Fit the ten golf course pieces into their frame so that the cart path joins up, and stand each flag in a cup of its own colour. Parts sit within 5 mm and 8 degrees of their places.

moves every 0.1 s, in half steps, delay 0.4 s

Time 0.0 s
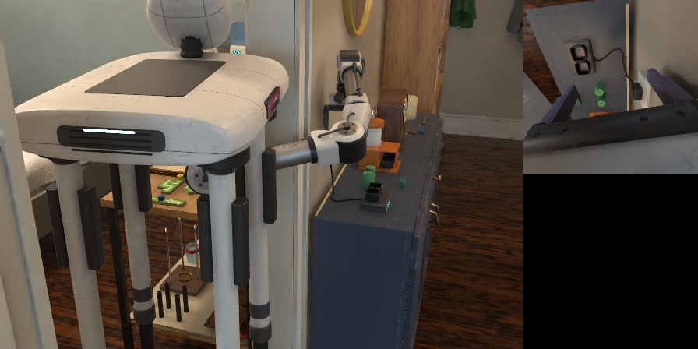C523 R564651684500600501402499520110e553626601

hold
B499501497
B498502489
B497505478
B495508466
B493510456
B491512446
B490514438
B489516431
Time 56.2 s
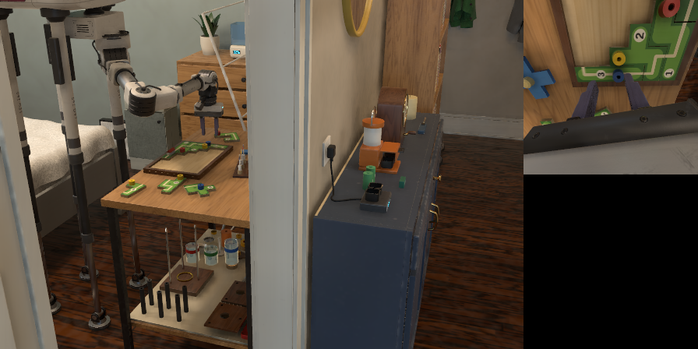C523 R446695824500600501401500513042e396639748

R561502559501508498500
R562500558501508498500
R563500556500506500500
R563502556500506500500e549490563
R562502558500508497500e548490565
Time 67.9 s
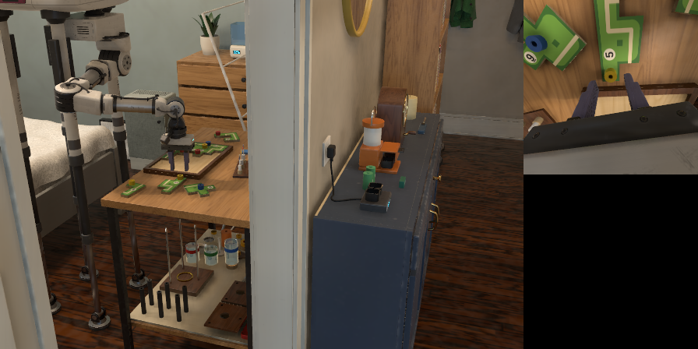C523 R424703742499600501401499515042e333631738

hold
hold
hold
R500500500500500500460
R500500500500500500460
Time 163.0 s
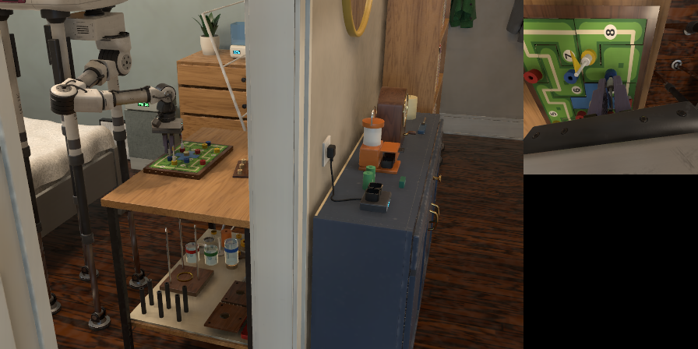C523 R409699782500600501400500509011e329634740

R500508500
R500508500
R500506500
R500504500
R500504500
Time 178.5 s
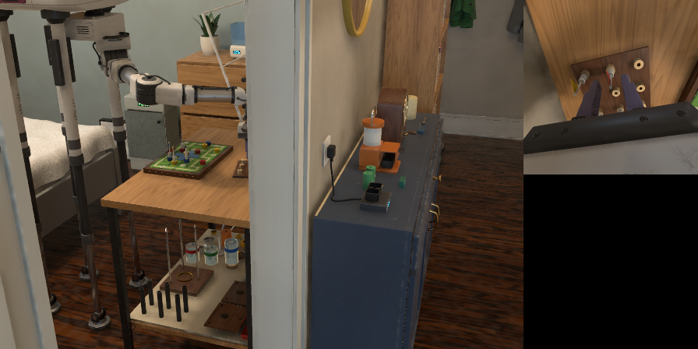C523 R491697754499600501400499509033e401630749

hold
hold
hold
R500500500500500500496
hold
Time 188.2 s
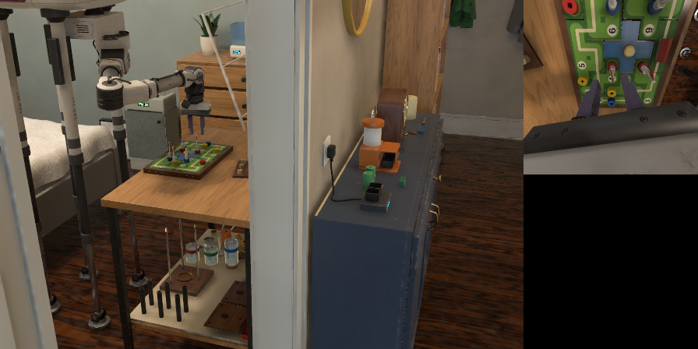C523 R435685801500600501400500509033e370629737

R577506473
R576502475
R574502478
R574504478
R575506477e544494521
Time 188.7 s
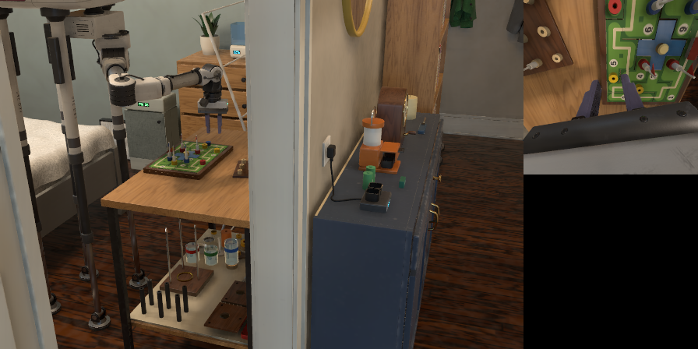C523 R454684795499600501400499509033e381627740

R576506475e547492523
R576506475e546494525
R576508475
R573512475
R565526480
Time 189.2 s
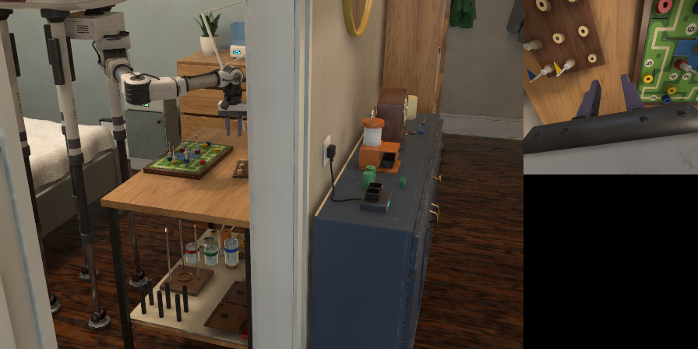C523 R473685788499600501400499509033e393627745

R542546488
R517562497e509526511
R499564502e499526504
R497556500e496524502
R497546500
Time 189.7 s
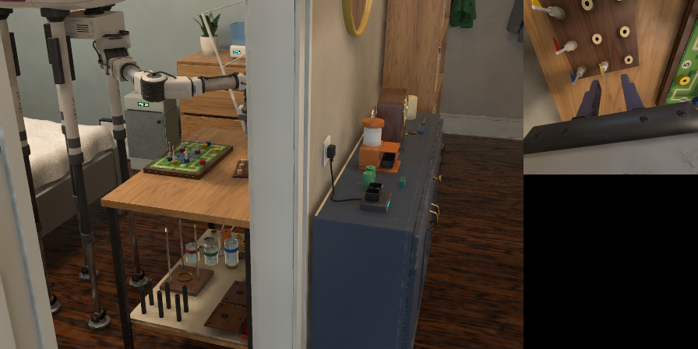C523 R492688782499600502400499509033e406628752

R497536500
R500522500
R498514499
hold
hold
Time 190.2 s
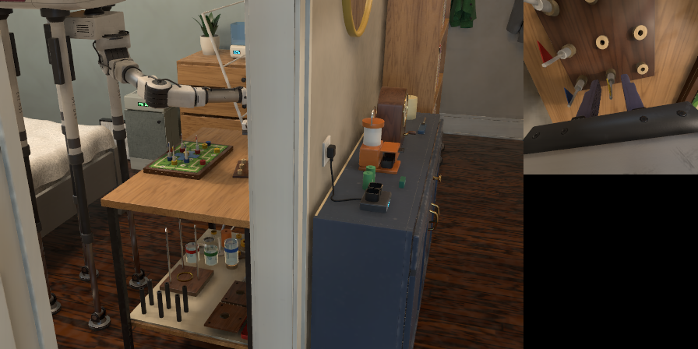C523 R494702782499600501400499509033e408634754

hold
R500500500500500500496
hold
hold
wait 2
R500500500500500500496
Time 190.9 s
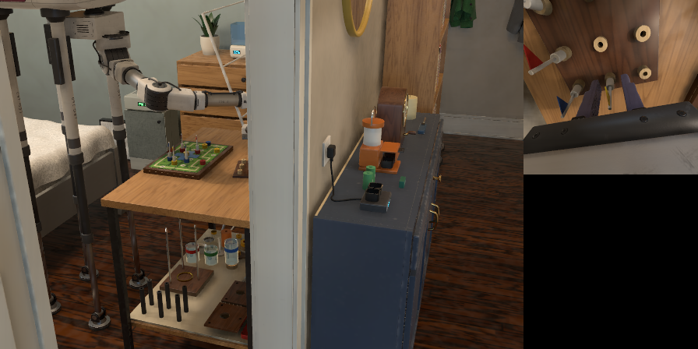C523 R494706781500600501400499509033e407636755

hold
R500500500500500500496
hold
R500500500500500500496
hold
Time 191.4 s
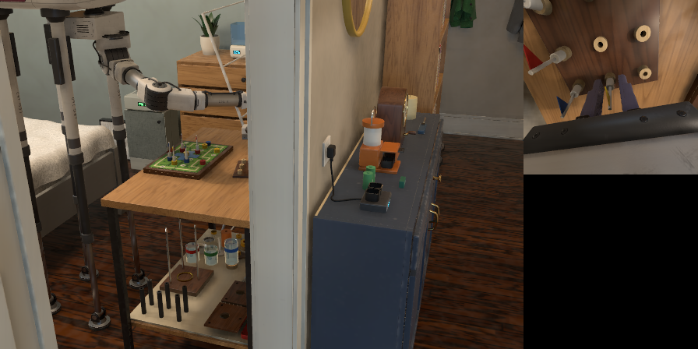C523 R494706781500600501400499509025e407636755

R500500500500500500496
hold
R500500500500500500497
hold
R500500500500500500497
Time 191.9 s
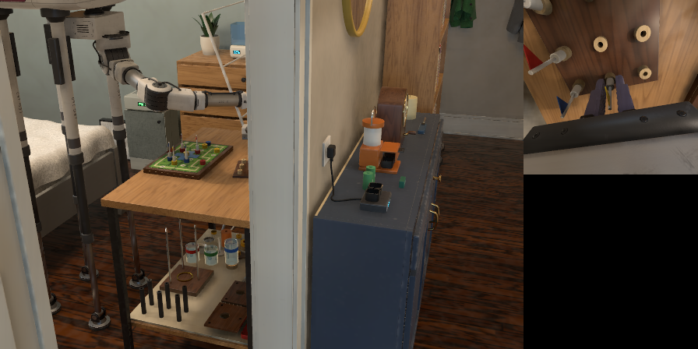C523 R494706782500600501400499509013e407636755

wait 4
R500494500
R500484500
R502472501
R499464502
R490462508
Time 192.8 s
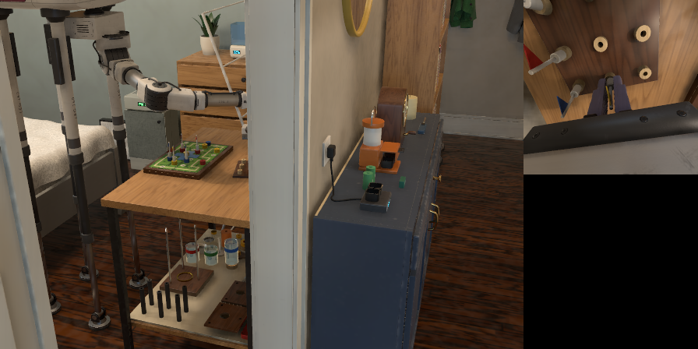C523 R494706782500600501400499509011e407636755

R474462516
R456476528e475486480
R442492538e467494477
R434502542e466502479
R431504542e466508479
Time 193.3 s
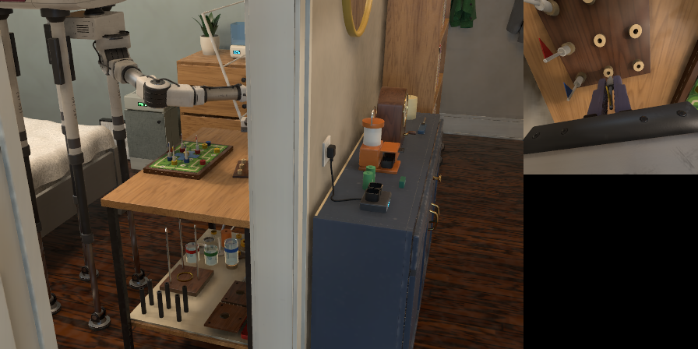C523 R492698783500600501400500509011e407633754

R434502542e468506483
R434502542e471506485
R434498542
R433502541
R434500542
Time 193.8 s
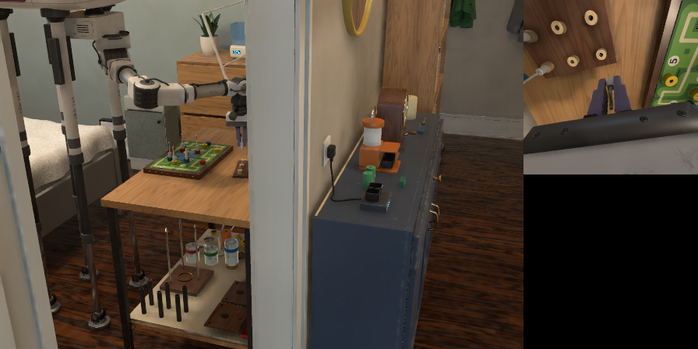C523 R477696793500600501400500509011e398632748

R434502542
R438502540e483502493
R441500539
R446498536
R453500533
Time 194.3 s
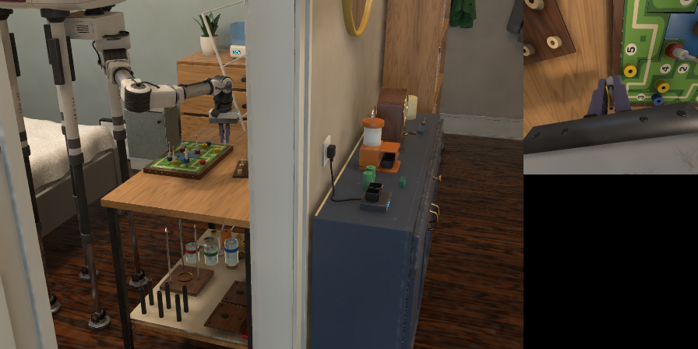C523 R460696804500600501400500509011e391634745

R459500527
R466500525
R472504519
R477510516
R484512509
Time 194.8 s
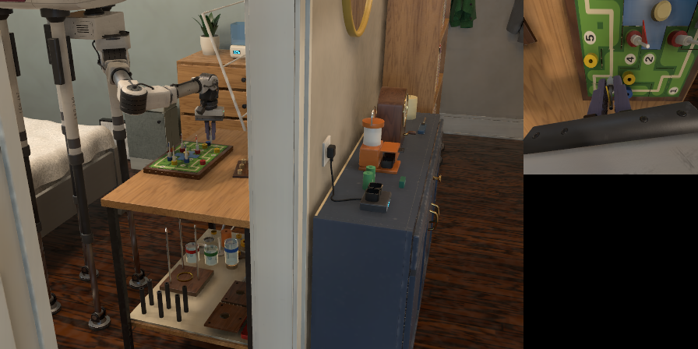C523 R446696813500600501400500509011e387635743

R492510504
hold
hold
hold
hold
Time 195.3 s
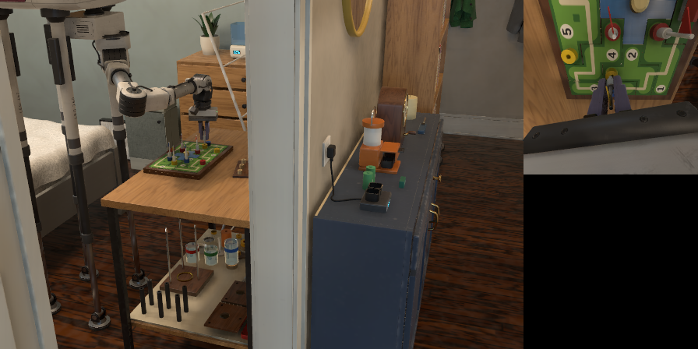C523 R439698817500600501400500509011e386637743

R499500502
R499502502
R499504502
R500506500
R500508500
R500508500
R500508500
R500508500
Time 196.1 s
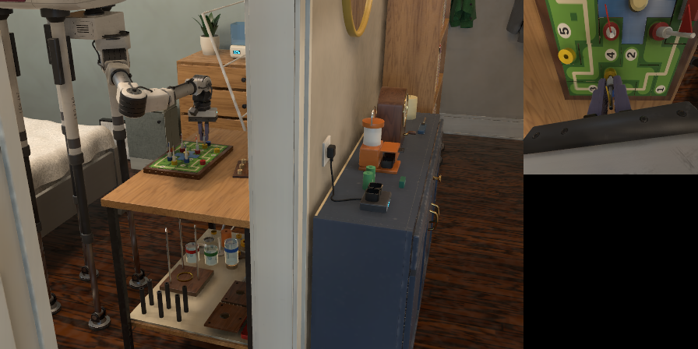C523 R439699817500600501400499509011e386638744

R500508500
R500506500
R500504500
R500504500
R500504500
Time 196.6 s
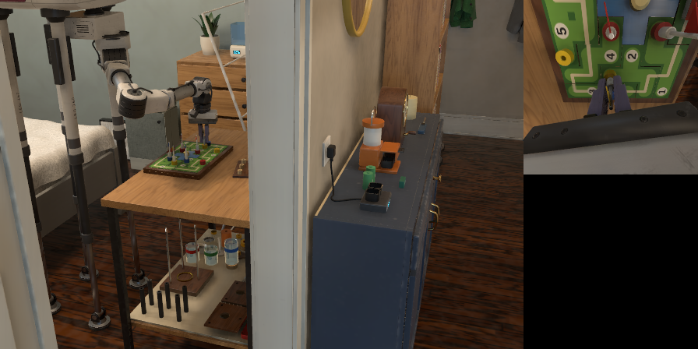C523 R439701817500600501400499509011e386639744

hold
R500502500
hold
hold
R500500500500500500522
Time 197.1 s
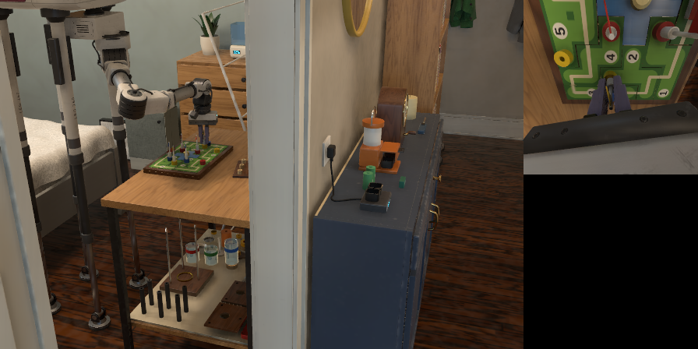C523 R439702818500600501400499509011e386640744

hold
hold
hold
hold
hold
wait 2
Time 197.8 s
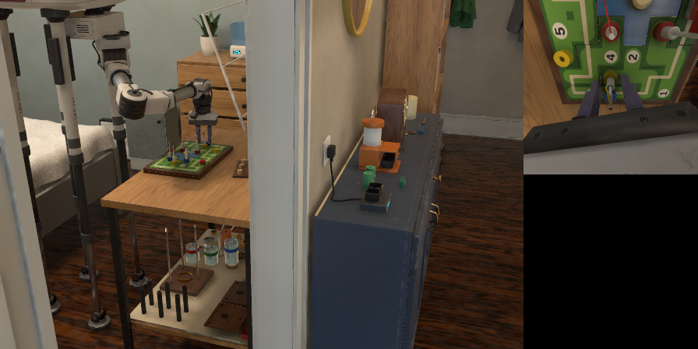C523 R439702818500600501400499509033e386640744

R500490500
R500478500
R498464499e503476495
R498450499
R499434502
R504428501
R525444488
R550468474
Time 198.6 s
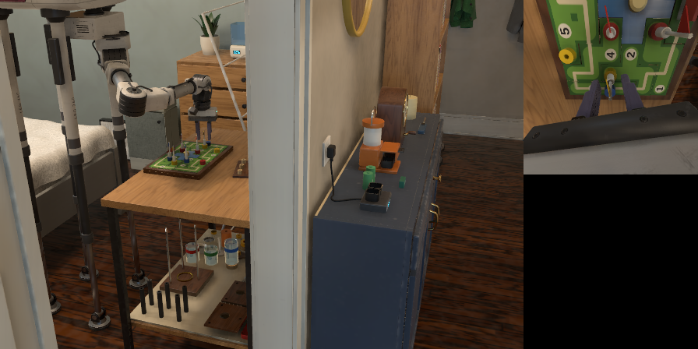C523 R439697817500600501400499509033e386637743

R570488463
R575500459e517490507
R576506458e519490508
R573506458
R573504458
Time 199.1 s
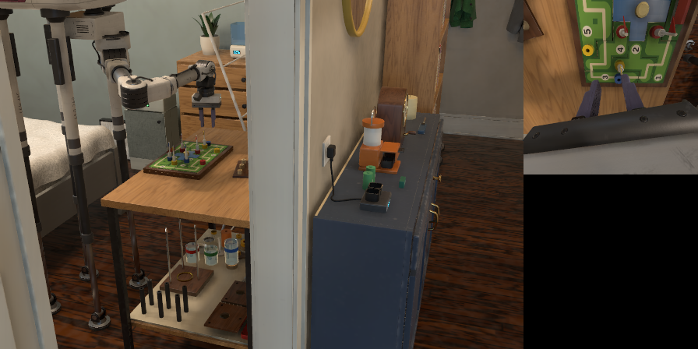C523 R446683814499600501400499509033e389630743

R575502459
R573504461
R572504463e532494517
R573506461e533492518
R575506459e537492521
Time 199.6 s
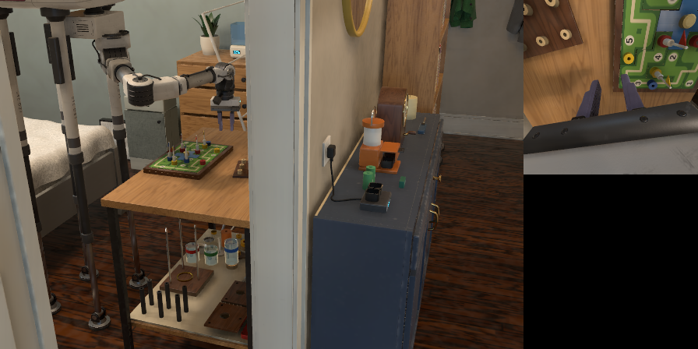C523 R465684803499600501400499509033e394629745

R576506460e539496525
R576504460e541496529
R576504460e542496531
R576508458e542496534
R575510459
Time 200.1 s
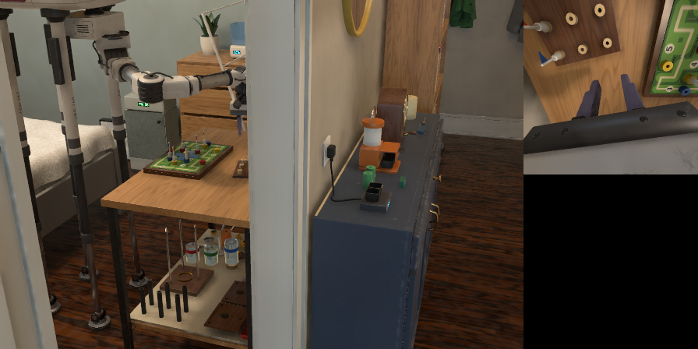C523 R484686793499600501400499509033e403628750

R566516465
R542538478
R518558491
R504566498
R498558499
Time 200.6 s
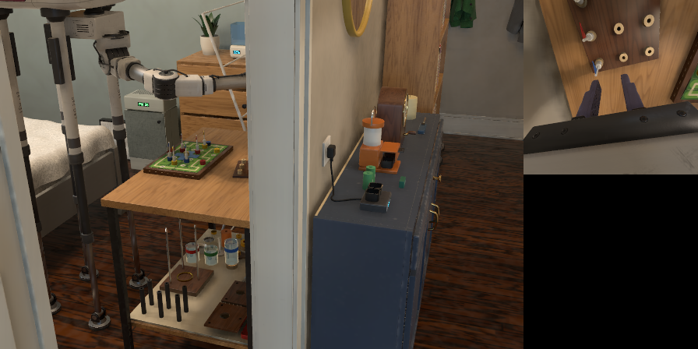C523 R504687782499600502400499509033e414627759

R498546499e499516502
R500536500
R500524500
R500516500
hold
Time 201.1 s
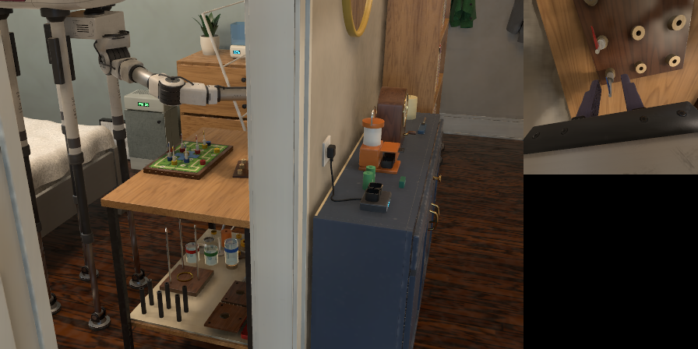C523 R507701780499600501400499509033e418634764

hold
hold
R500500500500500500496
hold
hold
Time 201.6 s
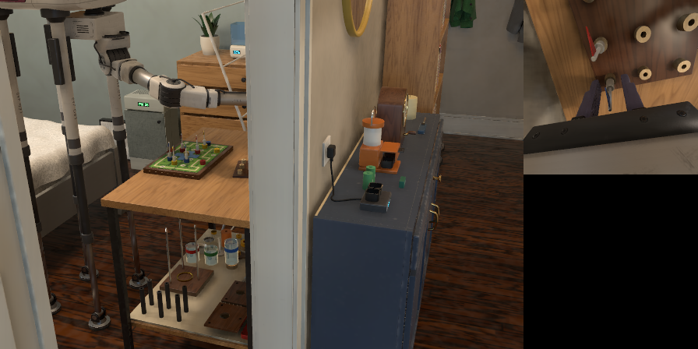C523 R507706780500600501400499509033e418636764

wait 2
R502500501500500500496
hold
R500498500500500500496
hold
R500500500500500500496
hold
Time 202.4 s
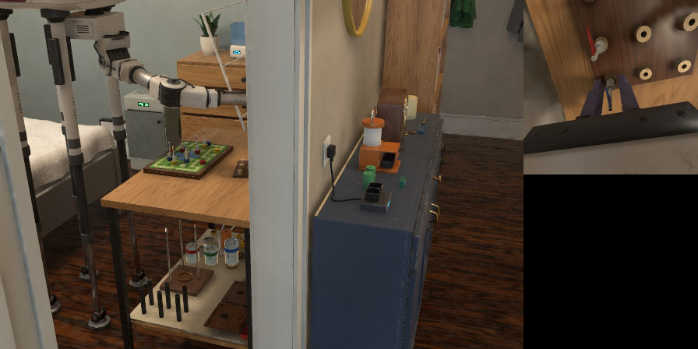C523 R507706780500600501400499509025e418636764

R500500500500500500496
hold
R500500500500500500497
hold
R500500500500500500497
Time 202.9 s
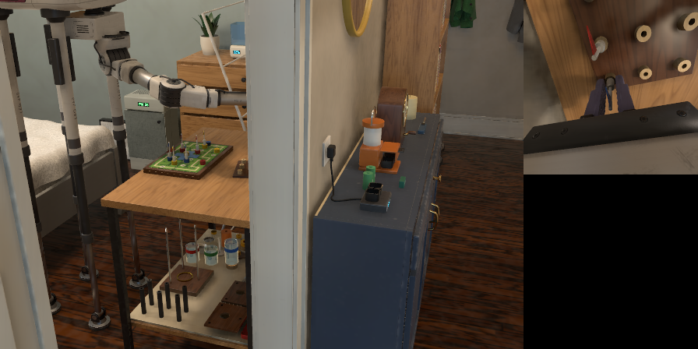C523 R507706780499600501400499509013e418636765

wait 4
R500492500
R501484498
R501472498
R498464503
R485460514
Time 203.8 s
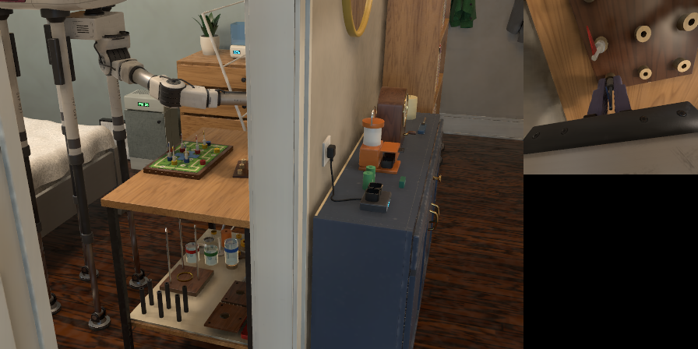C523 R507706780499600501400499509011e418636764

R470466525
R453480536e472490471
R444494546e467496470
R438500554
R436502558
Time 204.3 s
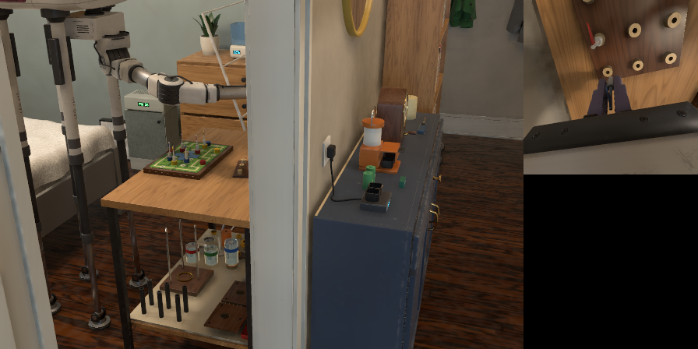C523 R506698782500600501400500509011e417633763

R434502559
R434502556e475506483
R435500555e479502485
R433498554e480502486
R432500555
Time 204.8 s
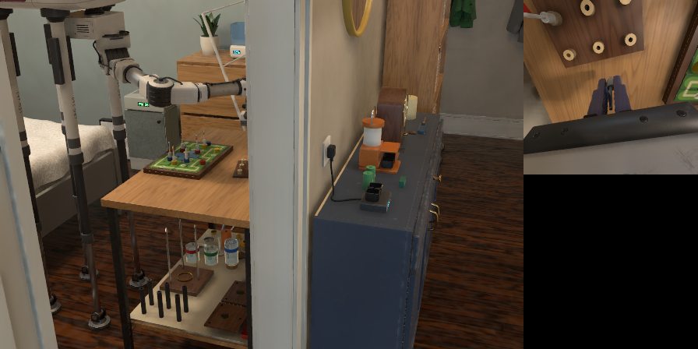C523 R490696795500600501400500509011e409633755

R434502556
R434502556
R435500555e495506497
R434500549e495504497
R434500542e491506496
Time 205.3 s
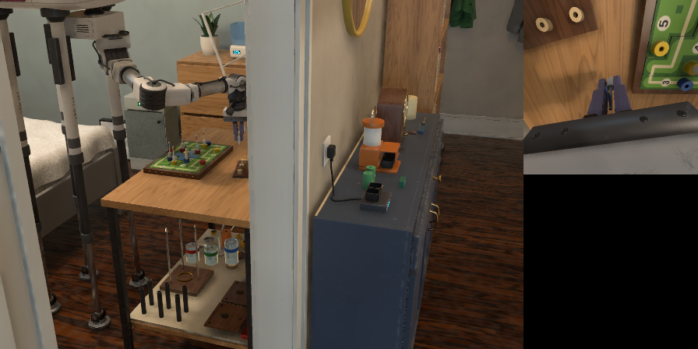C523 R473696809500600501400500509011e403634752

R436500533e486508495
R440502524e483506493
R446502514
R453500508
R463504504
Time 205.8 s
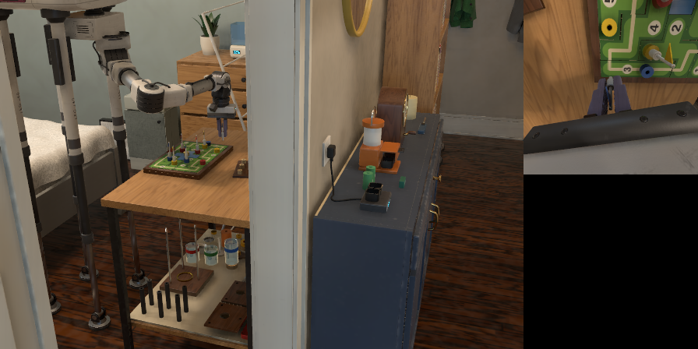C523 R456696822500600501400500509011e401636750

R473508503
R482512502
R490510500
R496506499
hold
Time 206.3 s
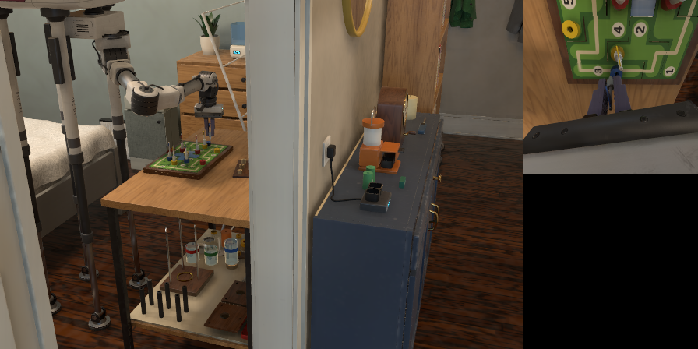C523 R444697825500600501400500509011e396638748

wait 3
R503500500
R503502500
R500504500
hold
R500506500
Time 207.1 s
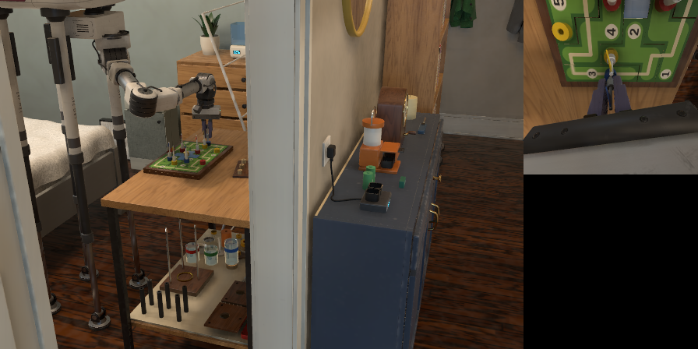C523 R442698825500600501400499509011e395639748

R500508500
R500510500
R500508500
R500508500
R500506500
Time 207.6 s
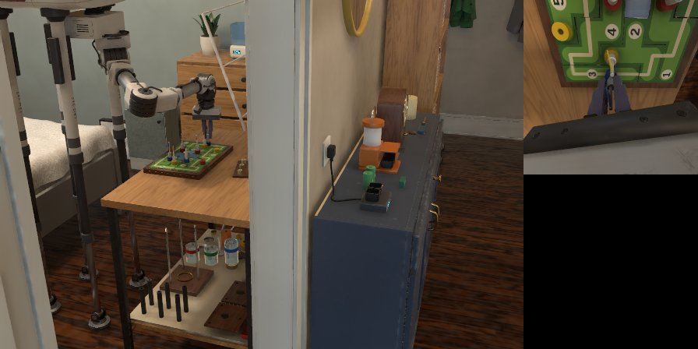C523 R442699825500600501400499509011e395640748

R500506500
R500504500
R500504500
hold
hold
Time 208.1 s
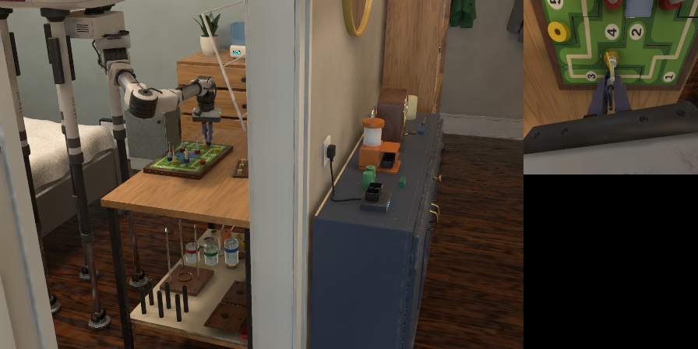C523 R442701825499600501400499509011e394641748

R500500500
hold
hold
hold
hold
hold
R500500500500500500522
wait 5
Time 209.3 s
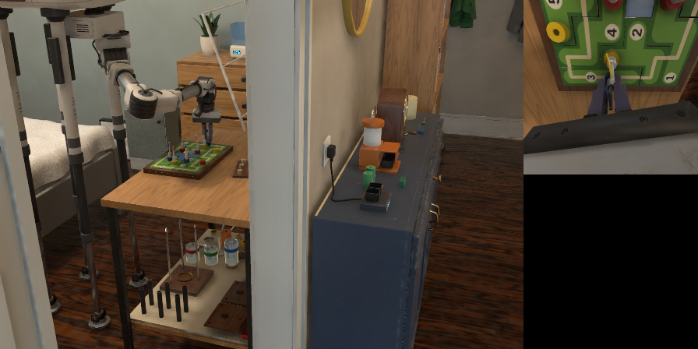C523 R442702825500600501400499509011e394641748

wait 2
R500490500
R500478500
R500462500
R498450499
R498434499
R502426497
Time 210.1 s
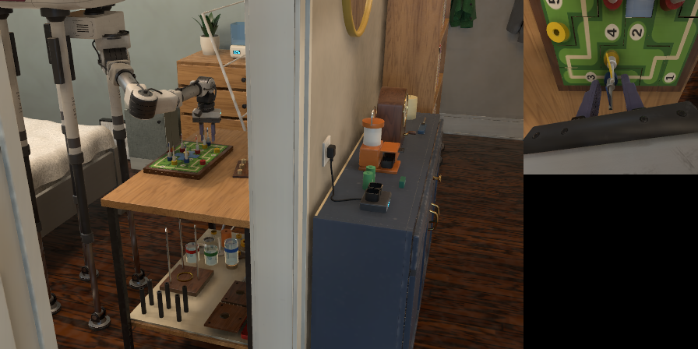C523 R442701825500600501400499509033e394641748

R521442480
R542468464
R557490450
R563500444
R564504442
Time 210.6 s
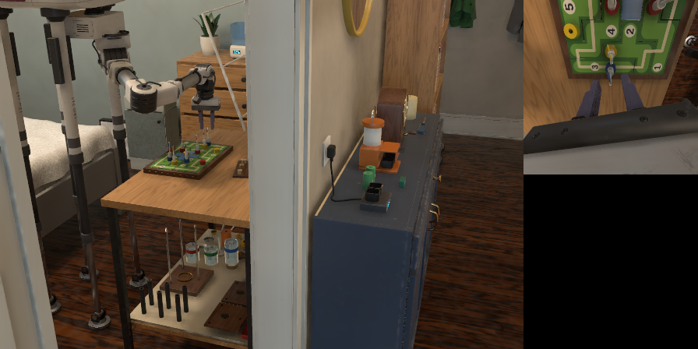C523 R442687825500600501400500509033e396635747

R563506441
R563506441
R563506444e509490501
R565504445
R562504446
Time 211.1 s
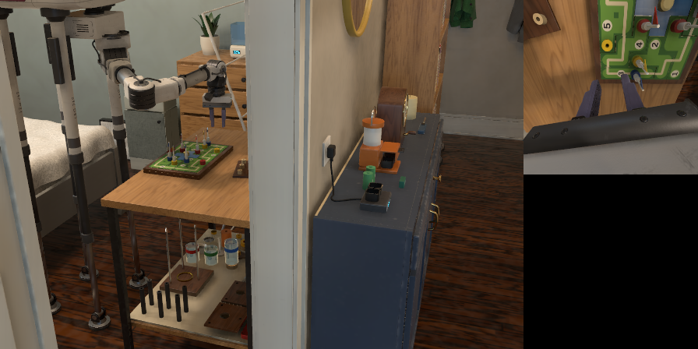C523 R456683813499600501400499509033e395632746

R563502444
R562502446
R563502444
R564502442e527488514
R562502443e530486516
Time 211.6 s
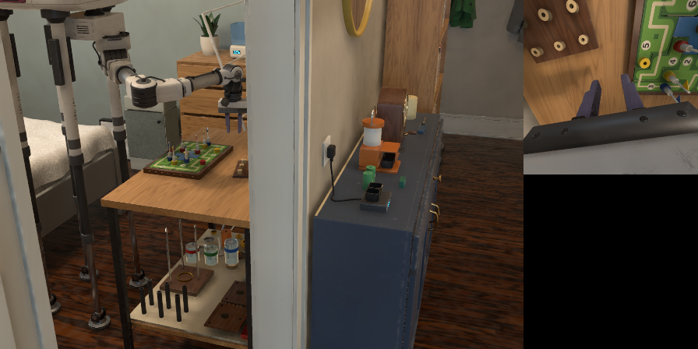C523 R472685798499600501400499509033e397631747

R560502445e531490519
R560502445e533494523
R560506445e537496528
R562512443e539496532
R557520447
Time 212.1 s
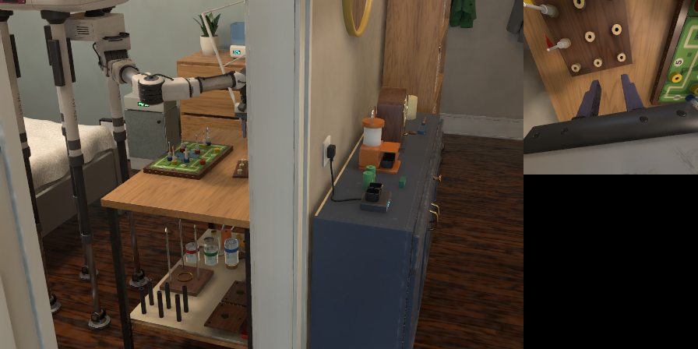C523 R489685783499600501400499509033e404629751

R538542463
R519562484
R504568498
R500558503
R499546502
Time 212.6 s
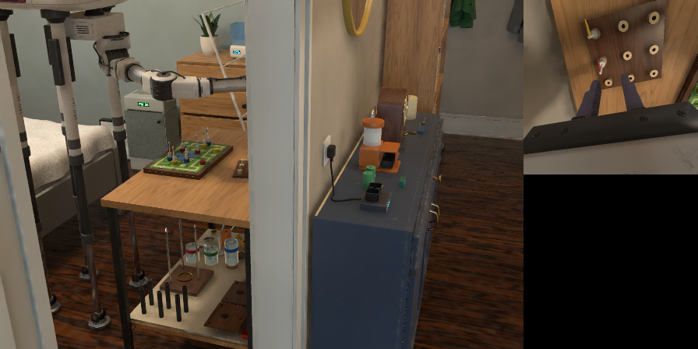C523 R504688768499600502400499509033e414628758

R500536500
R498526499
R499516502
hold
R500502500
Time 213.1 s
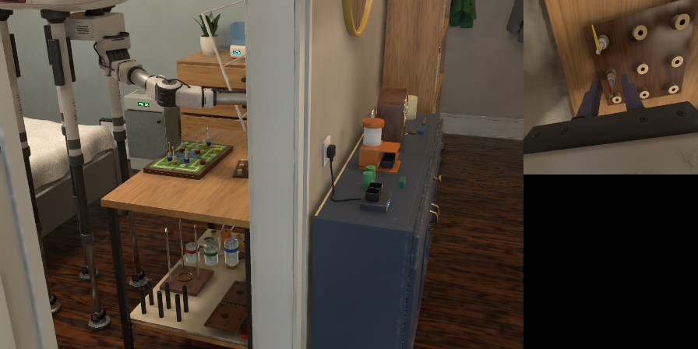C523 R506702766499600501400499509033e416635762

hold
hold
R500500500500500500496
hold
hold
hold
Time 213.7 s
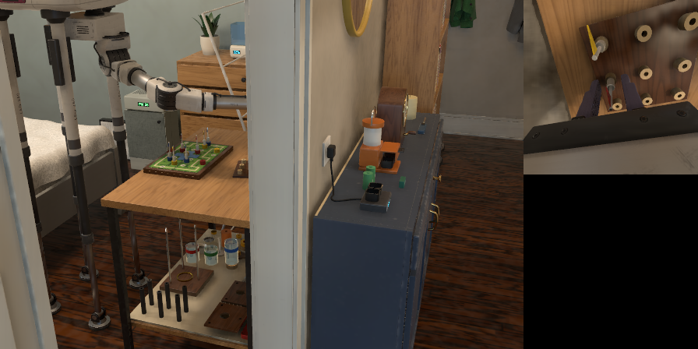C523 R506706766500600501400499509033e416638762

hold
R500500500500500500496
hold
R500500500500500500496
hold
R500500500500500500496
hold
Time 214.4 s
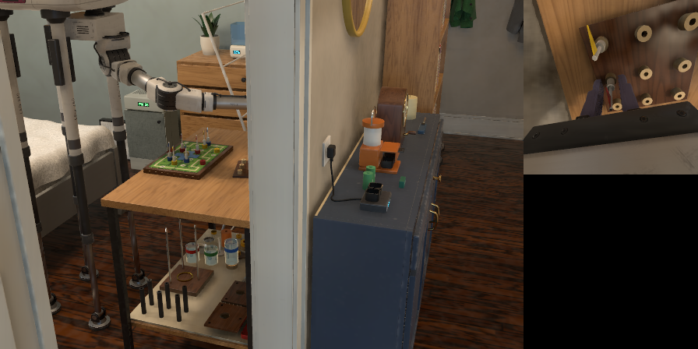C523 R506706766499600501400499509025e416638762

R500500500500500500496
hold
R500500500500500500497
hold
R500500500500500500497
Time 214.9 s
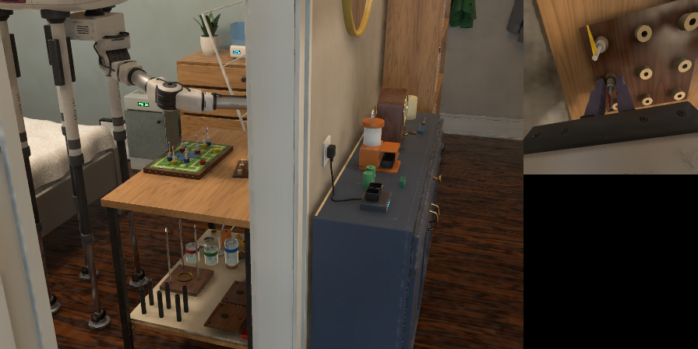C523 R506706766499600501400499509017e416638762

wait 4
R500492500e500488497
R500484500
R500472500
R496466502
R486462502
R471462504
